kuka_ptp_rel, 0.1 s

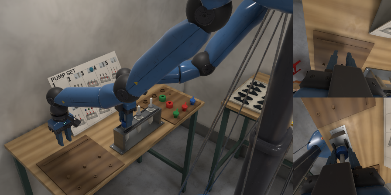R joints -48 28 60 0 -88 -32, 430 168 936, 1 0 -100, 98 -18 1, 38. L joints 20 32 44 0 -76 -20, 573 394 887, 0 0 -100, 0 -100 0, 30. Torso joints 845. Base. Camera -261 859 1710, 53 -64 -55, -76 -65 2

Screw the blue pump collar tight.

R: PTP_REL {A1 0.14, A2 -0.04, A3 0.24, A4 0.00, A5 -0.20, A6 -0.14}
R: GRIP(34.5)
